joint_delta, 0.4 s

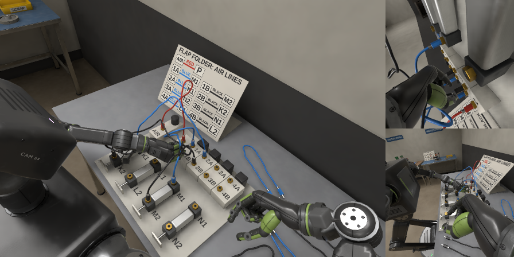R joints 52 89 -35 106 149 -94 -14, 269 -305 302, -60 38 -71, 53 85 0, 13, tips 15 27 124, 15 67 126, 7 43 74, -10 40 66, -22 39 59. L joints 38 44 -63 119 -160 29 133, 497 44 87, 93 -13 -34, 17 98 9, 12, tips 15 -28 124, 16 -66 125, 6 -43 74, -10 -40 66, -21 -39 60. Torso joints 418. Base. Camera 15 -342 826, 58 40 -71, 61 -79 6

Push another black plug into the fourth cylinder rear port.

R500500500500500500501501t500500500i500500500m500500500r500500500l500500500 L500484521472548496448501t500500500i500500500m500500500l500500499 B500500500
